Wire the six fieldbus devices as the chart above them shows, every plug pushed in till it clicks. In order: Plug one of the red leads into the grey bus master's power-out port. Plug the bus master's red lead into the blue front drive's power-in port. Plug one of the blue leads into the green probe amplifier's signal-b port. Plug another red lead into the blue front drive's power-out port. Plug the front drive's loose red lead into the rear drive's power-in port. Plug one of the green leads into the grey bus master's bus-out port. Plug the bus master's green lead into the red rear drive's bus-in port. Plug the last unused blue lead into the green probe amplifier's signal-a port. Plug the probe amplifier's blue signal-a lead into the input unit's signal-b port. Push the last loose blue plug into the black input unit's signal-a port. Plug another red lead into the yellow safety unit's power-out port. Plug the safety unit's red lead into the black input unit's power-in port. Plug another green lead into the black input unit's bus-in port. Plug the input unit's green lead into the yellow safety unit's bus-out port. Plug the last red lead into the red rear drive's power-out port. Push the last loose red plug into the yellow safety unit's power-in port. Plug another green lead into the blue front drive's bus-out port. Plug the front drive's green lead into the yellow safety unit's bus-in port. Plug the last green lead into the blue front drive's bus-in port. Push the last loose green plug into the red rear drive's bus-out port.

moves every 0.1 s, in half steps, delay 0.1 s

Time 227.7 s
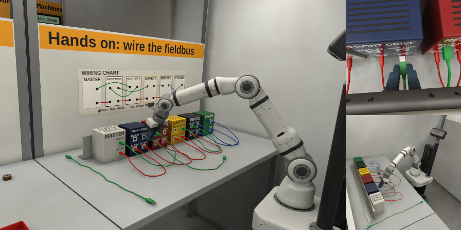C512 R475605575466588532568500574014e580526531

R487500513
R485498513
R485498515
R485500515500500502500
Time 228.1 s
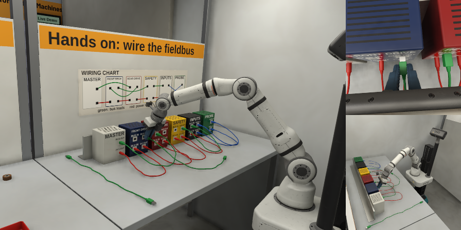C512 R472605578466589532568499574014e577528532

R489500511
R489502511
R489502511
R491500507
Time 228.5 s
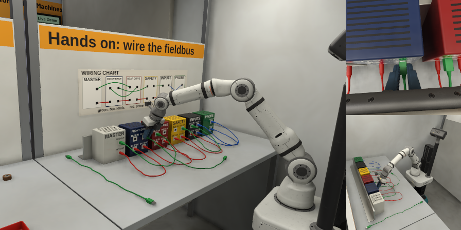C512 R471604579466589531568500574014e576529533

R489500509
R487500511
R487502513
hold
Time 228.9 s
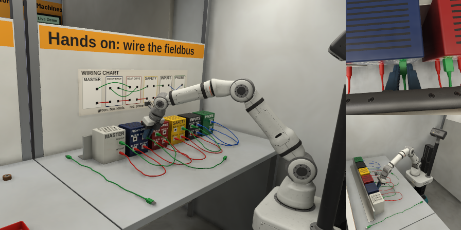C512 R471604579467589531568500573014e576530533

R485502515
hold
R485502515504500504500
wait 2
R498502502502500502500
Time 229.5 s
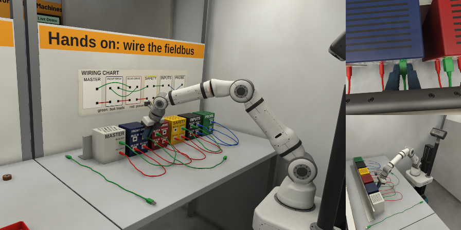C512 R471604579467589531568500573014e575530533

R500502502504500504516
hold
hold
hold
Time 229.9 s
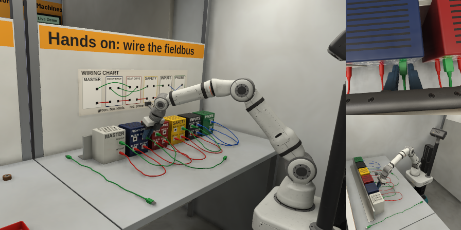C512 R471605579466588532568500573026e577529533

hold
hold
R502496498
R509480491
R521464484
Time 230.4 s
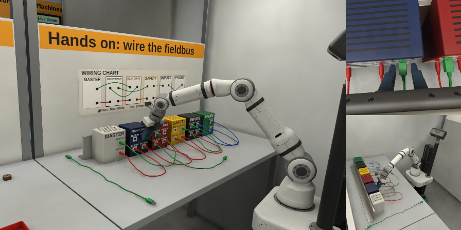C512 R471604579466588532568500573030e578528532

R548458479500506500500
R572466481500516500500
R593482489500524500500
R604498498500530500500
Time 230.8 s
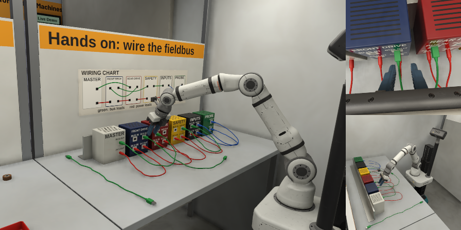C512 R483596575468588535574500568030e590519528

R608510502500534500500
R608516504498538500500
R604518506498540498500
R600518507500540498500
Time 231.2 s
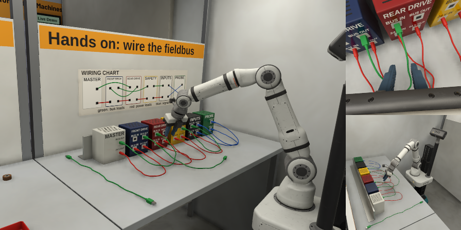C512 R507599576478588541589501546030e603511524

R598518505500538498500
R596518505500538500500
R594516505500540500500
R594516505500540498500
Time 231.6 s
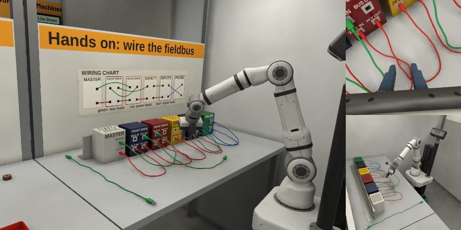C512 R528603577490588546598501519030e612508522

R596518505500538498500
R598518505498538500500
R600522505498538500500
R602526506500538498500
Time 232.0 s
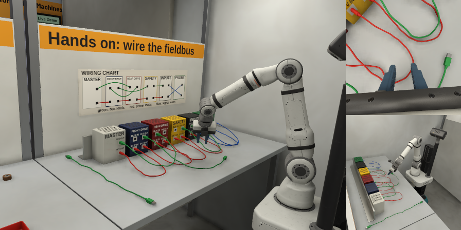C512 R549607578504588546599501489030e621506520

R596530505500534498500
R588532505500530498500
R572536503500524500500
R554538502500518500500
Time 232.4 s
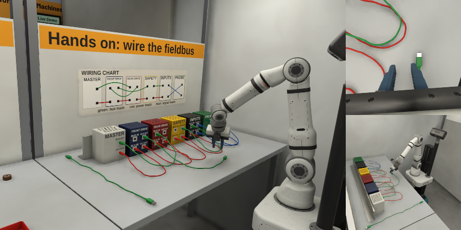C512 R570614579516588544594500465030e626505519

R536536501500512498500
R518534501500508498500
R506520500
R502506500
